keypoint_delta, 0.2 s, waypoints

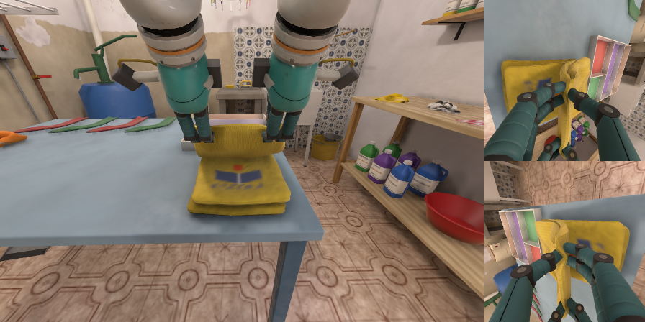R 56 102 311, -3 81 59, 3 59 -81, 0, tips 0 -10 146, 12 6 147, -12 8 147. L -70 102 306, -2 81 59, -3 -59 80, 0, tips 0 12 146, 12 -5 147, -12 -5 147. Base. Head 0 29. Camera 249, 0 48 88, 100 0 0

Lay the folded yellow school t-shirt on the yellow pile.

R500507495500502498500496505t500515492i500488495m500488495 L501507494501501497500496505t500484493i500512494m500513495 B500500500
